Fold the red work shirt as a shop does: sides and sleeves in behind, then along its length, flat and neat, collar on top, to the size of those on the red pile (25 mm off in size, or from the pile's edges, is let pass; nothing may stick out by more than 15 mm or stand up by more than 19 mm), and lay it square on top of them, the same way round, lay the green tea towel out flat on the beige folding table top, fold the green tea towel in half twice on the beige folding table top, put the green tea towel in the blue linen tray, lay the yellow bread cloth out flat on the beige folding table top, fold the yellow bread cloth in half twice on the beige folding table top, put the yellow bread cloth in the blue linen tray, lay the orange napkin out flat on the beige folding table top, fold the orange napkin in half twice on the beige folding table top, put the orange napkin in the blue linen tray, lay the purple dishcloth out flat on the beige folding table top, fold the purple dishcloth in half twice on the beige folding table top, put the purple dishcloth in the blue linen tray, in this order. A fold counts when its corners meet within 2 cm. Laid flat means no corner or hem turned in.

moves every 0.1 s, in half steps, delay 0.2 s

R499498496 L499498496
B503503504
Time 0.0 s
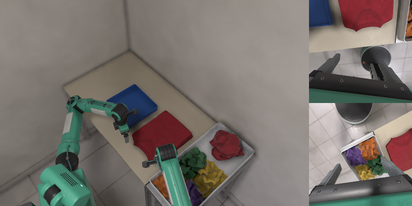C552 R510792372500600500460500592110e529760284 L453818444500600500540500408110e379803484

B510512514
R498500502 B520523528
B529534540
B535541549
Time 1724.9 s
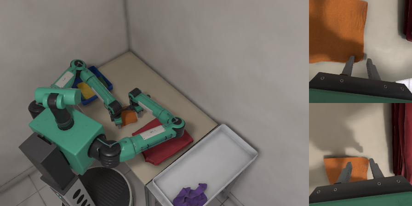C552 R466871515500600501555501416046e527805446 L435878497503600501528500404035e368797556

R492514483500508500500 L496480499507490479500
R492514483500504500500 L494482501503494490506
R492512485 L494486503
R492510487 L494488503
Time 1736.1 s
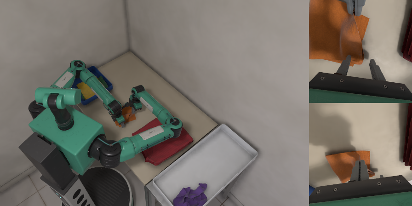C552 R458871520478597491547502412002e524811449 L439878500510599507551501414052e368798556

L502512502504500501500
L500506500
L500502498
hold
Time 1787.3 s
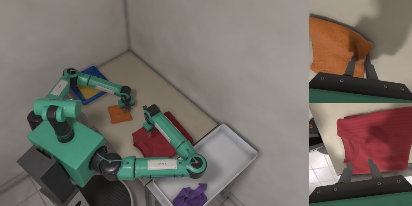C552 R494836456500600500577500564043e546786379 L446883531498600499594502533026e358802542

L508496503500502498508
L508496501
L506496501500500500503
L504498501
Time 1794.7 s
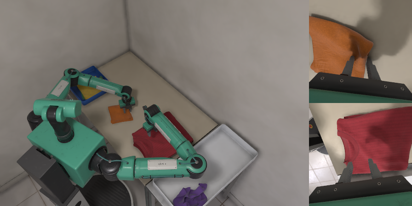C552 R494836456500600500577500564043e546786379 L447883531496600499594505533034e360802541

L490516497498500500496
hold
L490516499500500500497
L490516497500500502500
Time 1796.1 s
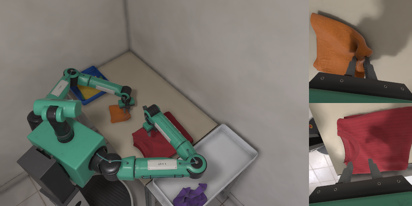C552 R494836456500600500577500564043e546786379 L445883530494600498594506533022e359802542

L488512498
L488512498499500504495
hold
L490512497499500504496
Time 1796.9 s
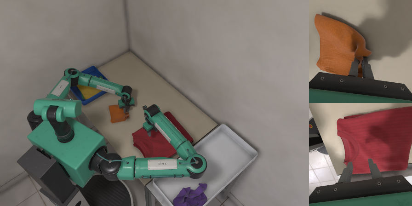C552 R494836456500600500577500564043e546786379 L444883530490599497594511533009e360802541

L490510497
hold
L492512499
hold
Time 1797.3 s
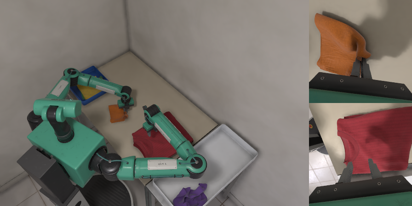C552 R494836456500600500577500564043e546786379 L443883529490599497594510532005e359802542

L492512499500500500490
L492510499
hold
L494512499
hold
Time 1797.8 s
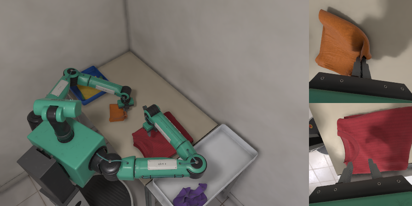C552 R494836456500600500577500564043e546786379 L443883529491600497594510532002e359802542

hold
hold
L494510499
L494506499
L494504499
L494502501
hold
L496500499
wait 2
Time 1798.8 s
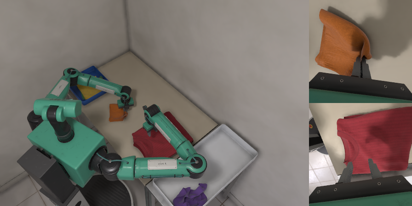C552 R494836456500600500577500564043e546786379 L443883529490599497594510532002e359802542

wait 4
L496498501
L496496501501500496500
L496490499503500492500
L495484497503500490500
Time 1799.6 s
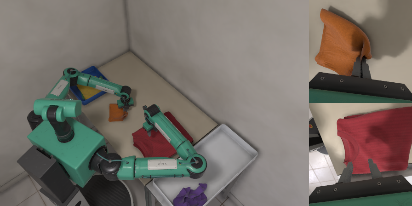C552 R494836456500600500577500564043e546785379 L442882529490599497594510532002e359802542

L494478499502498488500
L492476497503498490500
L490474497503500494500
R498498498 L492476497
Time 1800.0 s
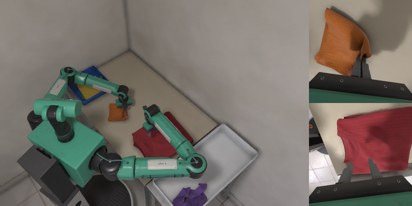C552 R494836456500600500577500564043e546786379 L441878529499600499594501533002e353800543

L492476497
L489476495
L490478497
L492482497
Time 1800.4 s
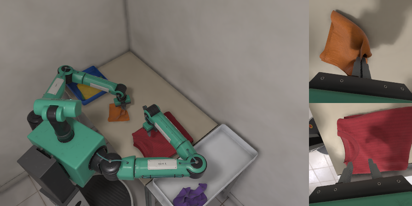C552 R494836456500600500577500564043e546786379 L440874528500600500594500533002e351798543

L495488497
L497492496
L498496498
hold
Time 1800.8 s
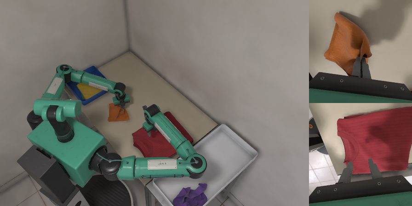C552 R494836456500600500577500564043e546785379 L439871528500600500594500533002e349796544

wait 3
L500502500500502500500
L502506502
L503510504500504498500
L503514504500506498500
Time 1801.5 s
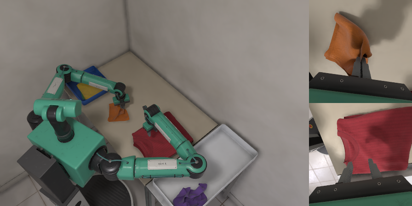C552 R494836456500600500577500564043e546785379 L439871528499600500595501532002e350796544

L505518505500506500500
L505518505500508500500
L505518505500508500500
L503518504500510500500
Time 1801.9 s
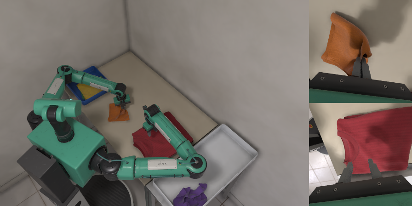C552 R494836456500600500577500564043e546785379 L441875529500600500596500528002e351798543

L502518502500510500500
L502516502502510498500
L502512502502508498500
L502508502500506500500
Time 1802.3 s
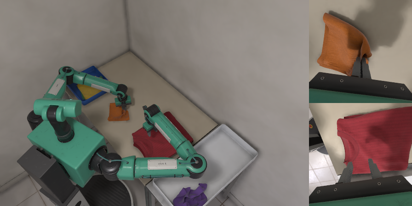C552 R494836456500600500577500564043e546785379 L441878530499600499597501522002e352800543

L500506500
L498502500500502500500
hold
hold
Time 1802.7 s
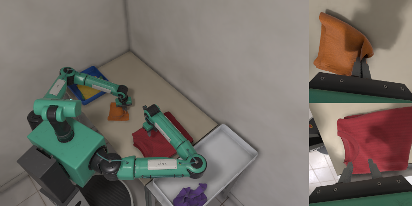C552 R494836456500600500577500564043e546785379 L442881531499600500598501518002e353801543

hold
L500498500500500500515
L502498500500500500519
L506496499
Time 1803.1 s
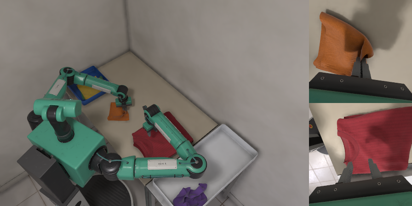C552 R494836456500600500577500564043e546786379 L442881531500600500598501518013e353801543

L510494501500500500513
L512494502
L514492502500500498506
L514490502
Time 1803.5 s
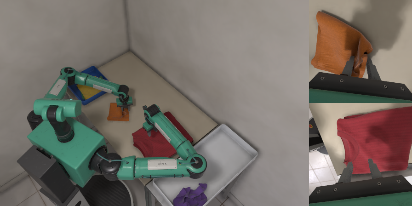C552 R494836456500600500577500564043e546786379 L444880531499600500598501518034e355801543

L512488502500500500505
L510488501
L510486501
L508484501
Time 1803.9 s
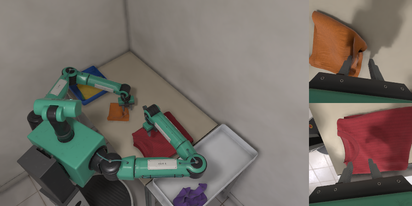C552 R494836456500600500577500564043e546785379 L448878532500600499598501518045e358800542

L504482501
L502482500
L502480498
L502478498e504486499
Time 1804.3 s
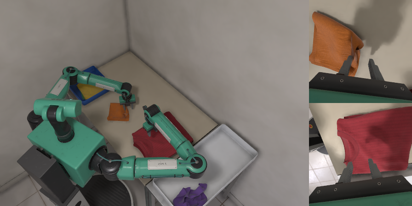C552 R494836456500600500577500564043e546785379 L449875532500600499598501518045e359799542

L500478500
L500480500
L500482500
L502480500
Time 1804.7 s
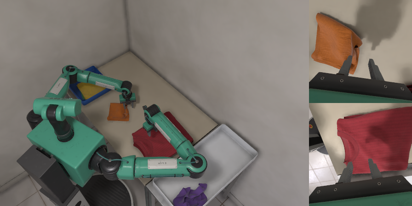C552 R494836456500600500577500564043e546785379 L450871532500600500598501518045e359796542

L502480500
L500482500
L500484500
L498488500
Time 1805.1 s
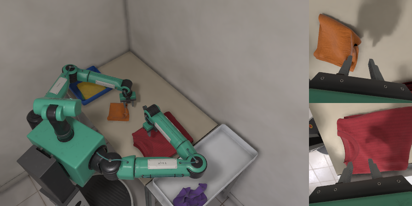C552 R494836456500600500577500564043e546785379 L451867532500600499598500518045e360795542

L498492500
hold
hold
hold
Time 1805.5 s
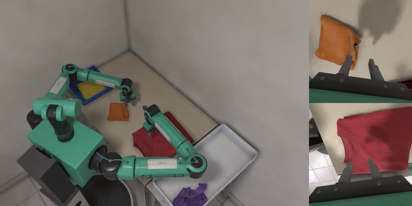C552 R494836456500600500577500564043e546785379 L451866532500600500598501518045e360793542

hold
L498498498
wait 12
L496498501500496500500
L492498503500492500500
L487498506500486500500
L483496508500478500500
L477494511500472498500
L474494514500468498500
